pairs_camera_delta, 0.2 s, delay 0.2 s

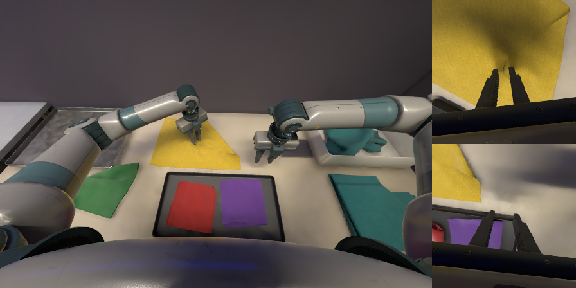R 191 63 622, 0 52 85, 100 3 -2, 40. L -101 -21 767, 0 56 83, 76 -54 37, 22. Base. Camera 660, 0 -56 -83

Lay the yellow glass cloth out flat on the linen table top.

R: position x=+0 y=+0 z=+0 | L: position x=+0 y=+10 z=+14 rotation rx=-0.1 ry=+3.4 rz=+5.0 grip=+3 | base forward=+0 left=+0 turn_left=+0.0
